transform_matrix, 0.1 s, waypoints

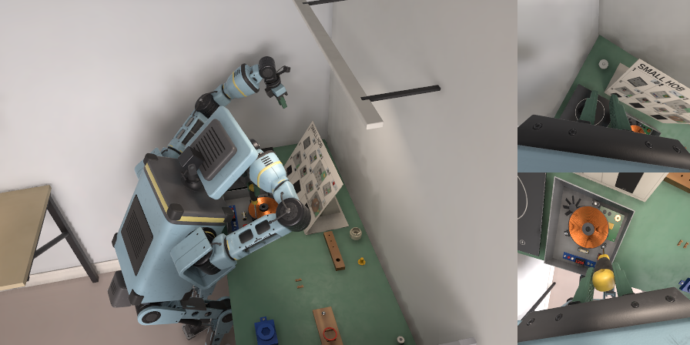R 359 -37 232, 1 0 -100, 27 -96 0, 31. L 663 270 353, 29 -1 -96, 0 -100 1, 22. Base. Camera -68 -1159 1454, 28 67 -68, 89 -44 -8
right matrix: 0.962 0.272 0.009 0.359 0.272 -0.962 -0.001 -0.037 0.008 0.004 -1.000 0.232; gripper: 0.031
left matrix: 0.956 0.000 0.294 0.663 0.004 -1.000 -0.012 0.270 0.294 0.013 -0.956 0.353; gripper: 0.022
base: 0.000 0.000 0.000

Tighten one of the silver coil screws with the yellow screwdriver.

right matrix: 0.590 0.807 0.009 0.357 0.807 -0.590 -0.005 -0.035 0.001 0.010 -1.000 0.234; gripper: 0.022
base: 0.000 0.001 0.001
